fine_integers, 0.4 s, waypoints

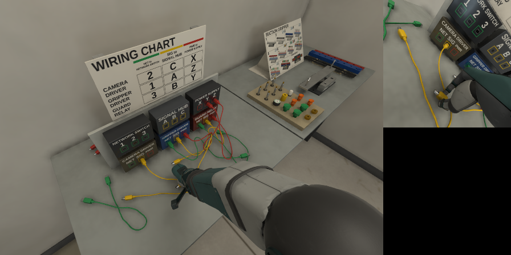R 143 502 17, 6 -1 -100, 11 99 0, 4, tips 14 33 125, 15 59 127, 7 44 67. Base. Head 53 49. Camera -12 235 698, 40 52 -75, 79 -61 0
14294,50183,1663,1650,30773,-71,378,1393,3268,12493,1548,5923,12652,668,4369,6722,0,0,0,9184,8491

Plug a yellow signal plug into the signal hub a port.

14237,49980,1655,4920,31829,229,0,1555,3946,12359,1650,5116,12443,657,4365,6684,1,1,-1,9180,8490
